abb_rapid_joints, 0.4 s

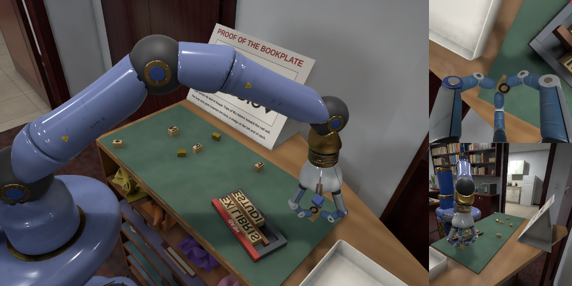R joints 26 47 -12 67 1 60 -125, 552 -355 70, 1 -17 -98, -1 98 -17, 24, tips 0 -18 130, 19 8 132, -20 8 132. Torso joints 452. Base. Camera 55 -555 642, 51 59 -62, 77 -64 4
MoveAbsJ [25.7,47.2,-12.1,67.4,0.9,60.2,-124.8], vmax, fine, tool0;
g_MoveTo 24.4;
Set_thumb [0.0,-18.4,130.0];
Set_index [19.2,7.8,132.1];
Set_middle [-19.7,8.4,132.0];
Set_torso [451.9];
Set_base [0.0,0.0,0.0];

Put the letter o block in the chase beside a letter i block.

MoveAbsJ [20.5,34.2,-17.1,91.7,0.9,50.9,-118.2], vmax, fine, tool0;
g_MoveTo 9.6;
Set_thumb [0.0,-18.9,130.1];
Set_index [11.2,6.5,128.1];
Set_middle [-11.7,6.9,128.0];
Set_base [0.1,0.0,0.0];
